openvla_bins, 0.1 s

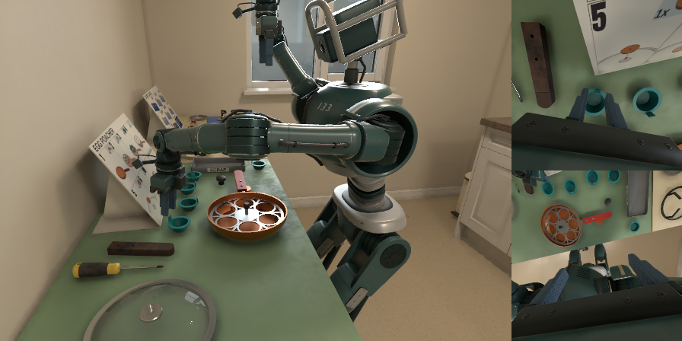R 31 -342 964, 0 92 38, -14 -38 91, 110. L -253 109 901, -12 90 41, 26 -37 89, 30. Base. Camera 514, 0 -92 -38

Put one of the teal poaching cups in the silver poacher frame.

128 128 128 128 128 128 255 128 132 130 128 127 128 70 128 128 128
